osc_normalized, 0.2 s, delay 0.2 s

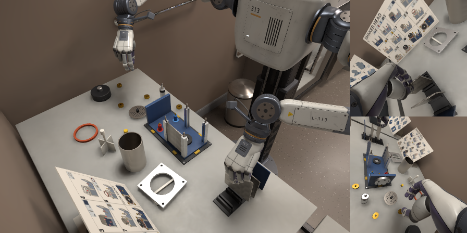R 459 -379 1098, 0 0 -100, 75 66 0, 28, tips 15 25 124, 23 69 125, 6 68 125, -10 41 66, -21 39 59. L 518 228 1026, -11 18 -98, -99 5 12, 0, tips 16 -41 124, 22 -55 124, 4 -54 121, -10 -40 66, -21 -39 59. Base. Camera 907 404 1678, -46 -53 -71, -73 68 -3

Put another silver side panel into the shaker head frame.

[0.000, 0.000, 0.000, 0.000, 0.000, 0.000, 0.41, 0.000, 0.000, 0.000, 0.000, 0.000, 0.000, 0.000, 0.000, 0.000, 0.000, 0.000, 0.000, 0.000, 0.000, 0.000, -0.002, -0.025, 0.093, -0.001, 0.000, -0.028, 1.00, 0.000, 0.000, 0.000, 0.000, 0.000, 0.000, 0.000, 0.000, 0.000, 0.000, 0.000, 0.000, 0.000, 0.000, 0.000, 0.000, 0.000, 0.000]
